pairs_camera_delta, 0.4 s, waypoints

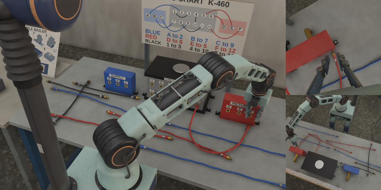R 514 96 1260, 15 64 76, 82 35 -46, 31. Base. Camera 1782, 0 -80 -61

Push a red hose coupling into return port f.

position x=-5 y=+27 z=+14 rotation rx=-0.2 ry=-0.3 rz=-0.2 | base forward=+0 left=+0 turn_left=+0.0
